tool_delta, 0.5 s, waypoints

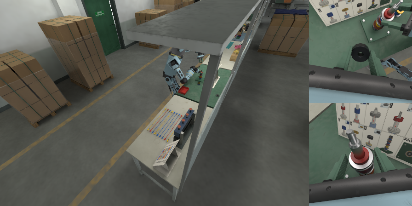R 770 1297 2096, 84 54 8, 9 0 -100, 63. L 795 1188 2288, 17 87 -45, -93 0 -36, 38. Base. Camera 2272, -5 69 72, 100 7 0

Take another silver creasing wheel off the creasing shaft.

R506500496500500500484 L500500500500500500494
